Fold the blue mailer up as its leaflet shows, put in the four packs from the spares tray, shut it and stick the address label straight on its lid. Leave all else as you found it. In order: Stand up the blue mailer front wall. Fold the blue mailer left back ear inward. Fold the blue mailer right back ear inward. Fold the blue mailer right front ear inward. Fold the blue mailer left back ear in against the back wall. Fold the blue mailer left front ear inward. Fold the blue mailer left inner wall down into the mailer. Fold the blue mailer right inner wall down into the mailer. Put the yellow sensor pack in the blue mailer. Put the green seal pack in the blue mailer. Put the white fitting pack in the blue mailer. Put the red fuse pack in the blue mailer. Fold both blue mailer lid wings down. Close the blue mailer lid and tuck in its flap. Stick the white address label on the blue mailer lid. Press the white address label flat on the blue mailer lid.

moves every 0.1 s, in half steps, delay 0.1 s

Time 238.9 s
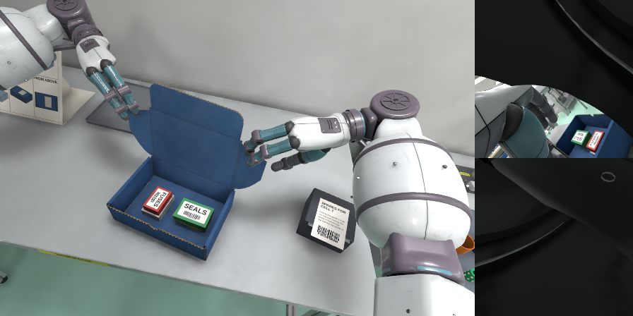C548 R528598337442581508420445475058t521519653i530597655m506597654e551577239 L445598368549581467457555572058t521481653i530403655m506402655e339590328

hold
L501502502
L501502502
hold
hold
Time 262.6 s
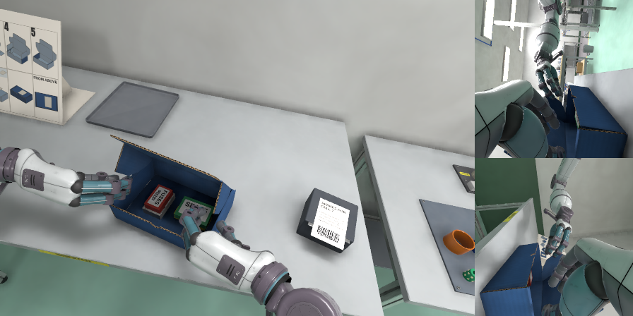C548 R501620309486553584407465507031t522532653i530583654m506583655e569598158 L447620330567553552427535559031t522468653i530417654m506417654e282589297

R534486450t500498500i500502500m500503500 L450486483498500501500t500501500i500498500m500498500
R550486452t500497501i500502500e501468442 L456488492493500505500m500499500
R559486459t500498501i500501500m500501500 L467486502487500510500t500502500m500498500
R547488477498506507500t500498500i500502500m500502500 L474484515482500514500
R524488495497512514500i500501500m500501500 L475484523481500516500t500502500i500498500m500498500
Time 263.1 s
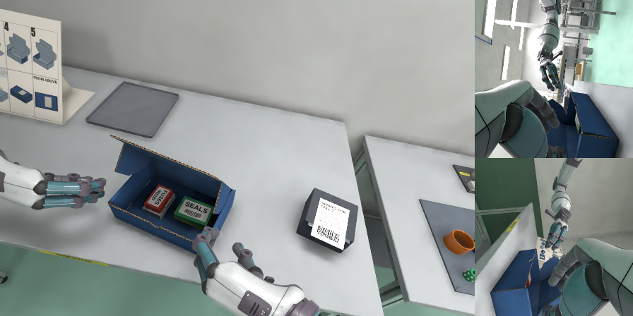C548 R510616296486553584406465507036t522530654i530586655m506586655e569590142 L436616326565557550426535557034t522469653i530415654m506415654e273580290

R509488505497516519500t500499500i500501500m500502500 L477484529479500517500
R504484509497518520500t500499500m500501500 L479484534479498517500t500502500m500498500
R504484509495518521500t500499500i500501500 L481486540479498517500i500499500e513490516
R504484509496518523500 L485488543480500519500t500502500i500498500
R503482512496520523500t500499500i500501500m500501500 L488490546480500519500t500502500m500499500
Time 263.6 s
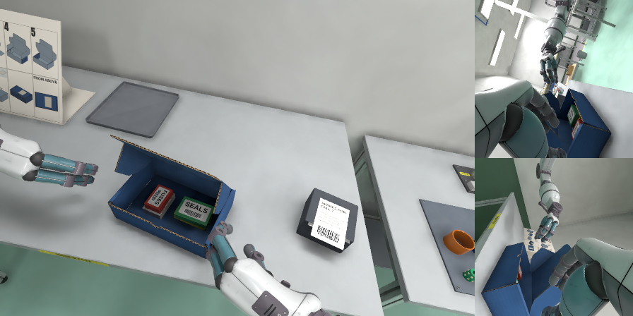C548 R514612297489554583415451520039t521528653i530587655m506588655e569589139 L430613333556574538421534550038t521471653i530413654m506412654e273575292

R499484513496520523500e497510497 L493492548477498518500t500502500i500498500m500498500
R500480515496520523500t500499500i500501500 L501494558477496518500t500503500i500498500m500498500
R500482515496520523500e498506501 L511496567478498520500t500502500m500498500
R501480514496520523500t500499500i500501500m500501500 L524496581480498519500t500503500i500497500m500497500
R501482513496520523500 L536496591480496519500i500498500m500498500
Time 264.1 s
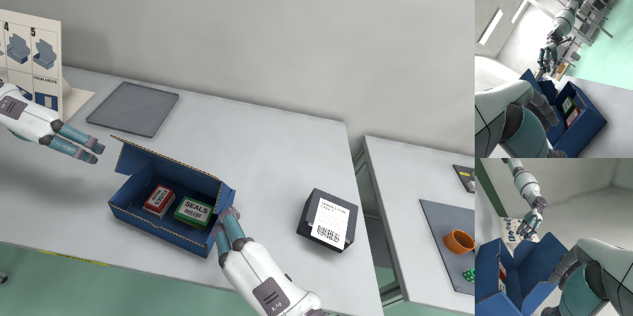C548 R514607300492556583432437536041t521527653i530589655m506589655e569589138 L428612346543588522415530543044t521474653i530410654m506410654e283580301

R500482511496520523500t500498500i500501500 L547498591480496519500t500504500i500497500m500497500e603520571
R499482509498520522500t500499500 L555498584480496521500t500502500i500499500m500499500
R501482508502522521500t500498500i500501500m500501500 L559498567480496521500t500504500i500497500m500496500
R500482506506522519500t500499500 L561500551481496518500t500501500i500498500m500498500
R500482504507522519500t500499500i500501500m500501500 L566504530485496517500t500503500i500497500m500497500
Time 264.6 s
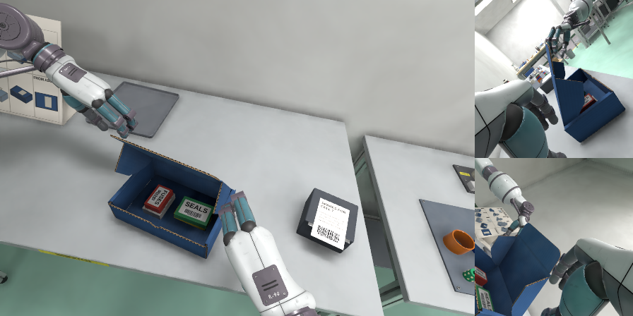C548 R515603303496557582454426549044t521526653i530590655m506590655e571584140 L439611367527596504410524536051t521478653i530406654m506406654e309585319

R500484504505522517500 L570510513490496513500t500501500m500499500e582494534
R500484504505522517500t500499500i500501500m500501500 L577518504492498512500t500502500m500498500
R500482504507522517500 L579526505491498510500i500499500
R499486503505520517500t500499500i500501500 L581532504491496510500t500502500i500499500
R500486504504520516500 L577532504491496510500i500498500m500499500
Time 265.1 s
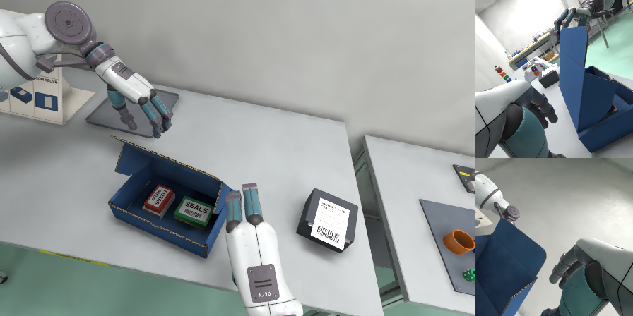C548 R515598304503553585477418552046t521525653i530591655m506592655e570587141 L457615371515599493407517532057t521481653i530403654m506403655e333585328

R500484504505518513500t500499500m500501500 L570530502493498509500e574498514
R499486503505518513500 L564528498495498509500
R499486503505518513500i500501500 L555528491496496506500
R500486504503516514500 L551528482
R501488504503514512500 L544530476499498503500
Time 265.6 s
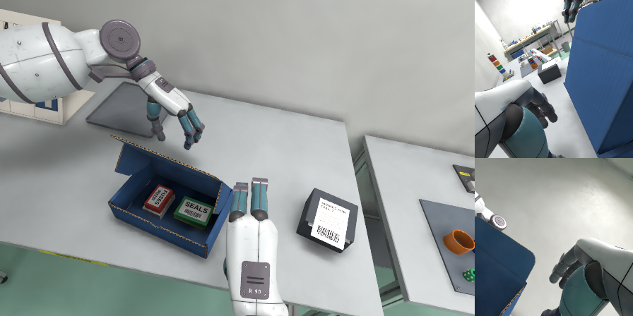C548 R515594305510551586497414551048t521524653i530592655m506593655e569592145 L474622371508599485405512528060t521482653i530402654m506402655e352586331

R499488503504512509500 L543528472499498503500
R500494500502508506500 L541526467499498503500
R500498500501504502500 L538528461499498503500e521508498
L534528461499498503500
L530524467
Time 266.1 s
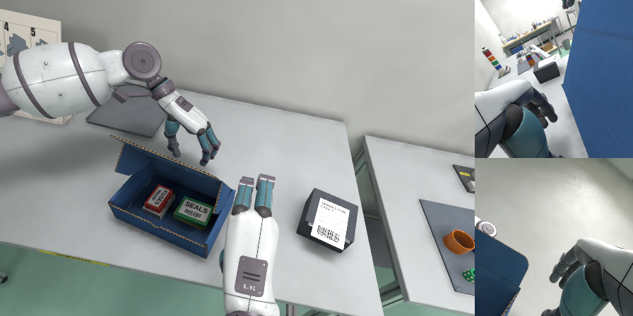C548 R516592306514550585508414550049t521524653i530593655m506593655e569595148 L485630363505599484404509526060t521482653i530402654m506402655e360589331

L516516481498500501500
hold
L500500500
hold
hold
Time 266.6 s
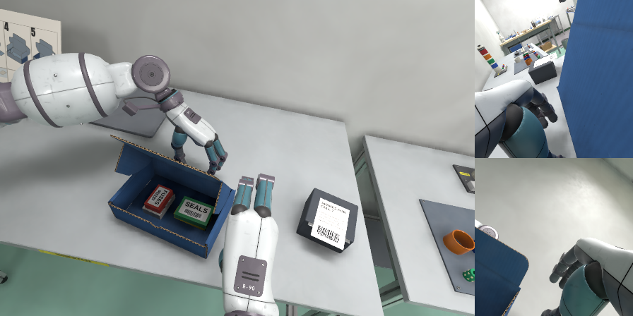C548 R516592306514550585508413549049t521524653i530593655m506593655e569595149 L489633359504598483404509526060t521482653i530402654m506402655e362591330

L500500500
L499500498
R501498497 L499498498
hold
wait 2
R489488515500504500500i500499500 L498500494
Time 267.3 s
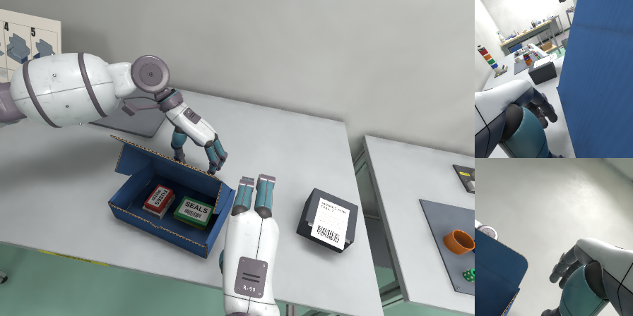C548 R516592305514550585508413549049t521524653i530593655m506593655e569595148 L489633358504598483404509526060t521482653i530402654m506402655e362591330

R477476529500508500500t500501500i500498500m500499500 L494500490
R465476536498512501500 L493502488
R458486534498512501500 L492502490
R445492530498512501500 L496500489
R436498528498512501500 L496498489
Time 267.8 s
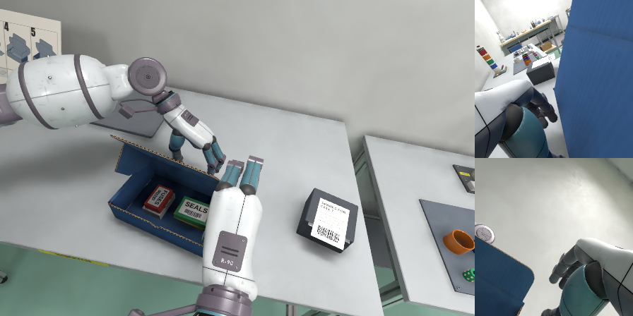C548 R510588311519551584512414549047t521525653i530591655m506592655e567602162 L488633356504598483404509526060t521482653i530402654m506402655e359591330

R427500527499512498500
R425502528499512498500
R427500529500510500500
R432500529500508500500 Lt501501500
R438500527500506500500
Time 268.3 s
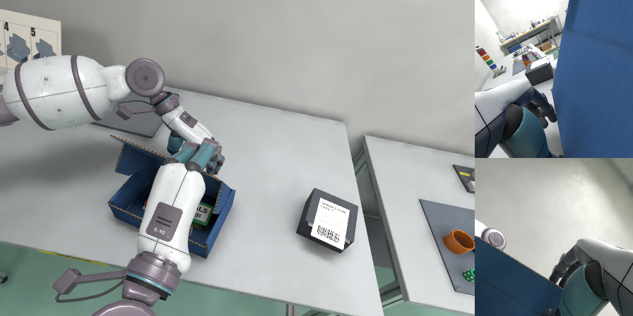C548 R491588319528552581517414549046t521525653i530591655m506592655e554620193 L487633355504598483404509526060t521482653i530402654m506402655e358592330

R440500524500506500500
R448498521500506500500
R455500518
R474500510500502500500
hold
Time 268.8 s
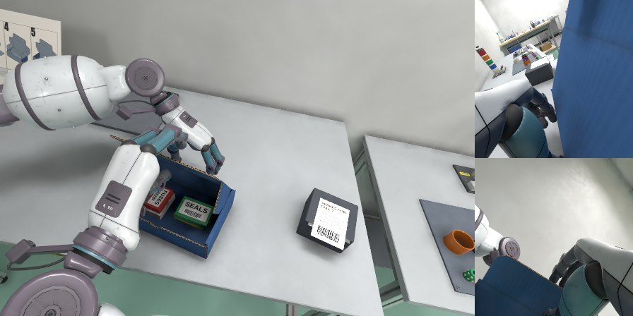C548 R478588324531552580519414548046t521525653i530591655m506592655e545626206 L487633355504598483404509526060t521482653i530402654m506402655e358592330

L501500497
hold
Lt501500501
hold
Rt500503500i500495500m500496500
Rt500505500i500493500m500494500 Lt502500500
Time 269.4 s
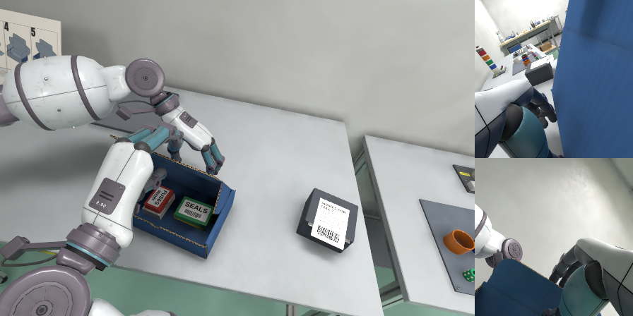C548 R477588325532552580520414548046t521525653i530591655m506592655e543627208 L487633355504598483404509526060t521483654i530402654m506402655e358592330

Ri500493500m500494500
Rt500504500i500493500m500494500
Rt500504500i500493500m500494500
Rt500504500i500493500m500494500
Rt500505500i500493500m500494500 Lt501499500
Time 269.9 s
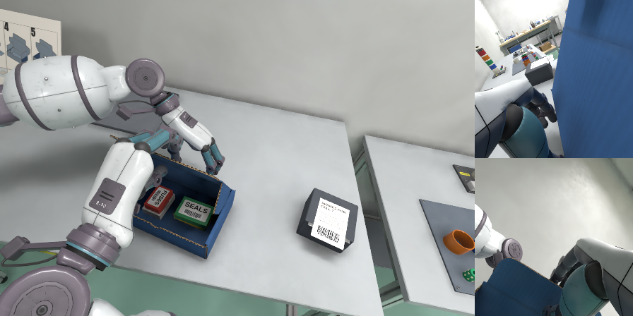C548 R477588325532552580520414548029t521531653i530579655m506582655e544627208 L487633355504598483404509526060t521483654i530402654m506402655e358592330

Rt500505500i500493500m500494500
Rt500505500i500493499m500494499
Rt500505500i500492499m500494499 Lt501499499
Rt500505500i500493500m500494500
Rt500505500i500495500m500495500 L500500500
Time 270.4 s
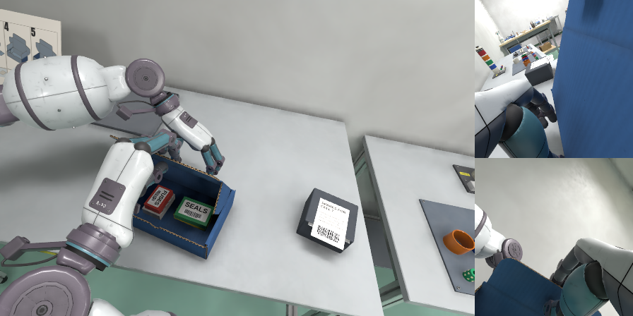C548 R477588325532552580520414548011t521539653i530568655m506572654e544627208 L487633355504598483404509526060t522482653i530402654m506402655e358592330

Rt500505500i500499500m500495500 Lt501500500
Rt500503500m500495500
R499502498507500497500t501513496i500490496m500497498
R500508494518500491500t503525490i499480492m501494496e504510477
R498514490527500487500t504535484i498474488m501491494 Lt500500501
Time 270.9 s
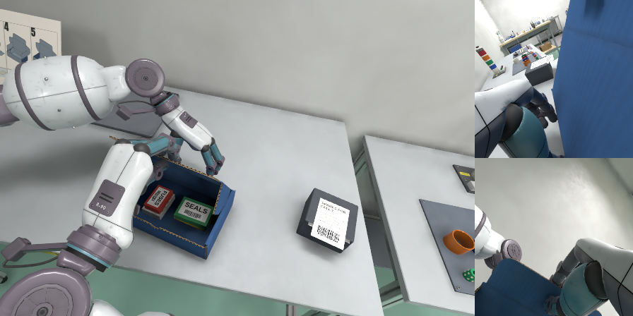C548 R477588324532549581519413545001t522544653i530564654m506566654e543627207 L487633355504598483404509526060t522482653i530402654m506402655e358592330

R497516488532500487500i498477489
R496516489533500487500t504534485i498476489m500491496
R496518491533500485500
R495518493533500485500 Lt500501500
R495520493531500486500i499476488e494512479
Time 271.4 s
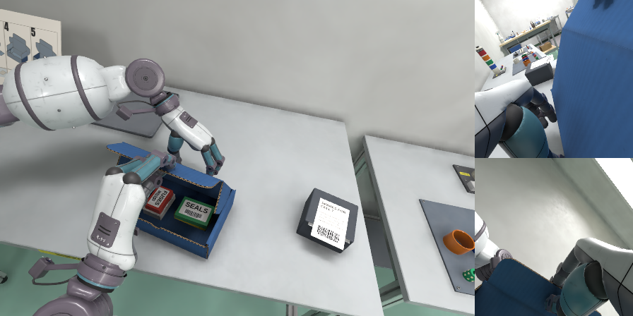C548 R476591322536522591508402520000t521545653i529562654m506564653e543633198 L487633355504598483404509526060t522482654i530402654m506402655e358592330

R495520493529500486500
R496522495527500487500 Lt500500499
R497518497520500492500
R498510501511500496500
hold
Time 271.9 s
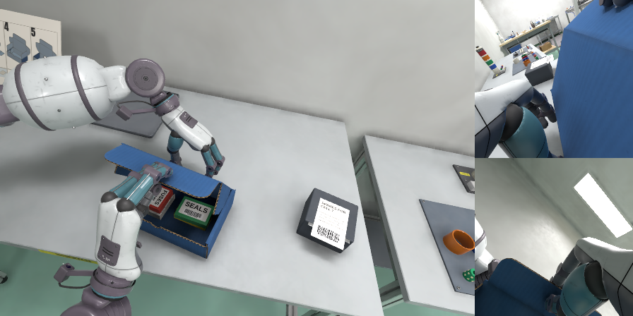C548 R475594320537499593500400499000t521545653i529562654m506564653e541636193 L487633355504598483404509526060t521483653i530402654m506402655e358592330

hold
Li499500501
R501508502504500499500
R500516500510500494500 Lt502500501
R500524500514500492500
R501528502515502494500
